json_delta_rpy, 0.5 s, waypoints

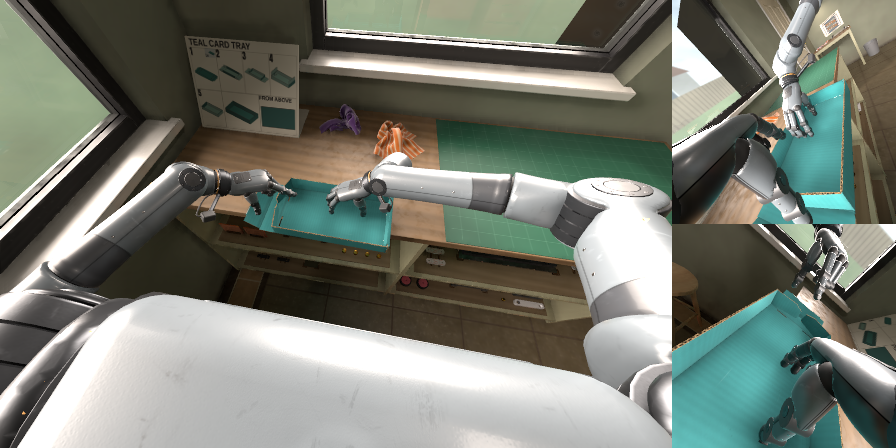R 512 45 818, 1 1 -100, 3 100 1, 83, tips 17 -4 123, 28 95 125, 6 96 124, -17 97 121. L 457 250 898, 17 -27 -95, -55 77 -32, 70, tips 17 13 122, 29 -104 124, 6 -44 75, -13 -41 67. Base. Head 10 60. Camera 114 11 1422, 49 9 -87, 17 -98 0

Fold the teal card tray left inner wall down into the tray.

{"right": {"position": {"x": -0.7, "y": -2.2, "z": -8.1}, "rotation": {"roll": -0.6, "pitch": 0.5, "yaw": 0.0}, "grip": 0.85, "thumb": {"thumb_x": 0.0, "thumb_y": 1.6, "thumb_z": 0.3}, "index": {"index_x": -0.1, "index_y": 0.1, "index_z": 0.0}, "middle": {"middle_x": 0.0, "middle_y": 0.3, "middle_z": 0.9}, "ring": {"ring_x": 0.1, "ring_y": 0.2, "ring_z": 0.0}}, "left": {"position": {"x": 13.8, "y": 18.1, "z": -3.2}, "rotation": {"roll": 4.4, "pitch": 2.8, "yaw": 18.8}, "thumb": {"thumb_x": 0.2, "thumb_y": -0.8, "thumb_z": 0.6}, "index": {"index_x": -0.2, "index_y": -1.6, "index_z": -0.2}, "middle": {"middle_x": 0.0, "middle_y": 0.0, "middle_z": 0.8}, "ring": {"ring_x": 0.0, "ring_y": 0.0, "ring_z": 0.3}}, "head": {"pan": -0.1, "tilt": -0.1}}
